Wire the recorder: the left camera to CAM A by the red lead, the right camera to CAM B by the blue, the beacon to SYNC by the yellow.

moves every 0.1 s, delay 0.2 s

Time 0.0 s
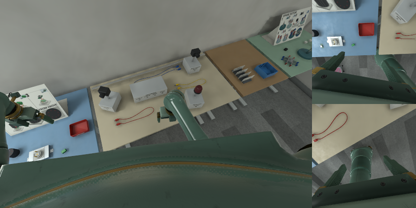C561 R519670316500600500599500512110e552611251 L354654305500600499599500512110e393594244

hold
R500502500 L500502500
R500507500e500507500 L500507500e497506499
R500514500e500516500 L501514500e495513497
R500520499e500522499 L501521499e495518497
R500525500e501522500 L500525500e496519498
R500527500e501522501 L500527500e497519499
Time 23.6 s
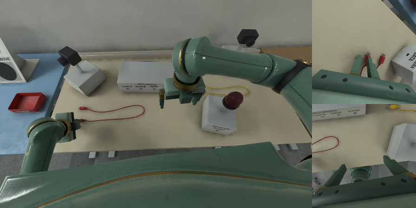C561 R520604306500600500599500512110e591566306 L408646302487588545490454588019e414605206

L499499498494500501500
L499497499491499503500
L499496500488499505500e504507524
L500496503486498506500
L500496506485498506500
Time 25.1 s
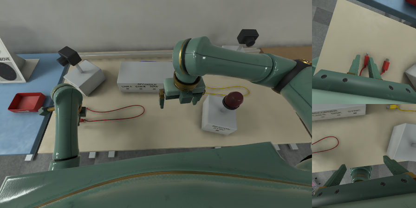C561 R520604305500600500599500512110e591566306 L407643303467594495486500599025e432611237

hold
L500503499500499500500
L500504499
L499504500
L499504501
R500500500 L499504502
L498504503
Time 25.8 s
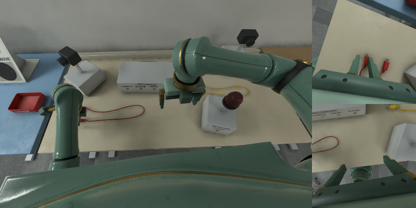C561 R520604306500600500599500512110e591566306 L407644303467594495485500599024e431611237

L498504503
L498505503500500500500
L498505502
L499506502
L499505502
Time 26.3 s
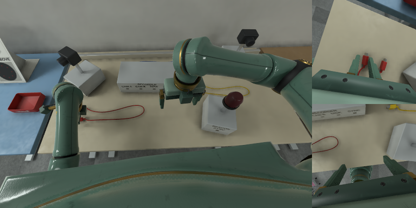C561 R521605305500600500599500512110e591566305 L407644305467594496485499599025e431611239

L499503503
L500503503
L501503502
L501502501
L501502501
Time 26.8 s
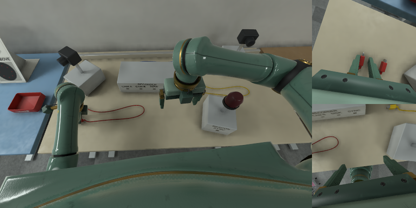C561 R521604305500600500599500512110e591566305 L406647307467594495485500599024e429610239

L500501500
hold
hold
hold
L499496499
L498493499500499500500
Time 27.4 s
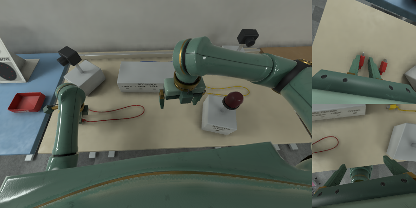C561 R521604305500600500599500512110e591566305 L407647307467594495485500599024e429610239

L499491498
L500491496
L501493494
L501496492
L501499492e509502494
